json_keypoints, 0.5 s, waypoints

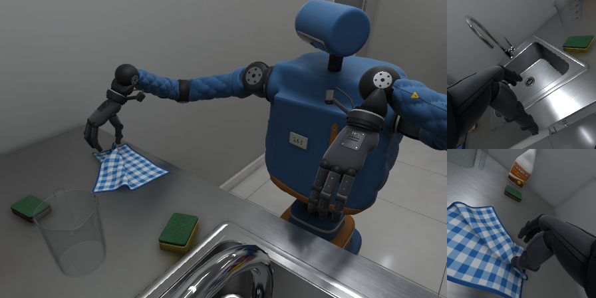R 536 -520 65, 0 0 -100, 98 -21 0, 45, tips 17 16 124, 26 78 124, 6 78 124, -15 78 121. L 472 174 167, 0 0 -100, -100 0 0, 96, tips 17 13 122, 29 -106 123, 6 -107 125, -18 -107 121. Camera 994 329 563, -67 -55 -51, -63 78 -1
{"right": {"points": [536.1, -519.8, 184.5, 503.9, -512.8, 64.6, 567.9, -526.6, 64.5], "thumb": [16.6, 16.1, 123.6], "index": [26.4, 77.9, 124.4], "middle": [5.6, 78.1, 124.4], "ring": [-15.3, 77.8, 121.2]}, "left": {"points": [472.5, 173.9, 286.8, 414.3, 174.1, 166.9, 530.3, 174.3, 166.7], "thumb": [16.9, 12.6, 122.0], "index": [29.1, -106.0, 123.5], "middle": [5.6, -106.9, 124.6], "ring": [-18.0, -107.0, 121.0]}}

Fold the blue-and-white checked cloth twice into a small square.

{"right": {"points": [628.8, -407.8, 178.0, 604.4, -385.8, 57.9, 652.7, -430.5, 58.0], "thumb": [16.7, 15.7, 123.6], "index": [26.5, 78.0, 124.4], "middle": [5.6, 78.3, 124.4], "ring": [-15.5, 77.9, 121.2]}, "left": {"points": [472.7, 174.5, 286.5, 414.5, 174.6, 166.6, 530.5, 174.8, 166.4]}}
